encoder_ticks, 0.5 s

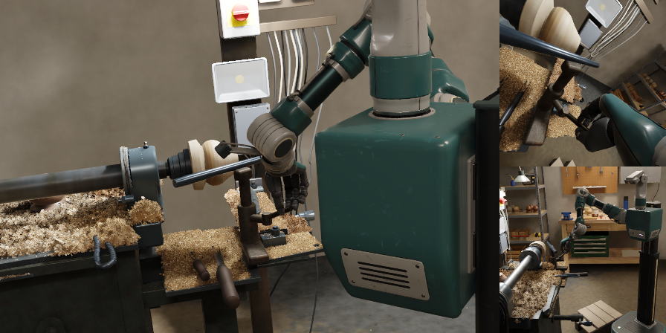R joints -43 132 21 121 65 -76 133, 474 -348 978, 3 -9 -100, 40 -91 9, 10, tips 16 40 123, 21 65 126, 4 64 126, -12 55 122, -28 58 109. Torso joints 706. Camera -281 764 1459, 57 -77 -27, -81 -57 -9
1558,3546,2286,3424,2790,1179,3564,10,16,40,123,21,65,126,4,64,126,-12,55,122,-28,58,109,706

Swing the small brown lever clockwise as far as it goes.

1591,3527,2275,3432,2799,1179,3537,52,15,14,125,21,82,125,4,80,126,-12,80,121,-28,83,110,705
